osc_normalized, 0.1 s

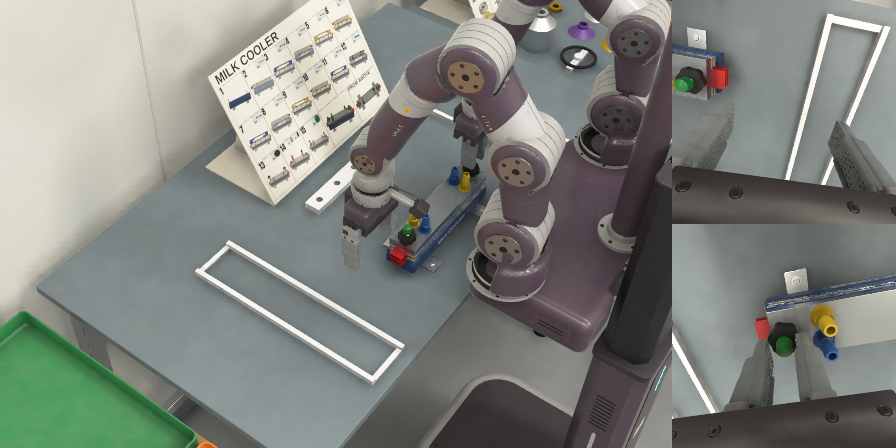R 299 -118 110, 0 0 -100, 0 100 0, 25. L 300 238 167, 0 0 -100, 1 100 0, 94. Base. Camera -336 1187 1445, 41 -55 -73, -80 -60 0

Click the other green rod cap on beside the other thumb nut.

[-0.004, -0.072, 0.074, -0.004, 0.001, 0.002, -0.37, 0.000, 0.000, 0.000, 0.000, 0.000, 0.000, -0.99, 0.000, 0.000, 0.000]
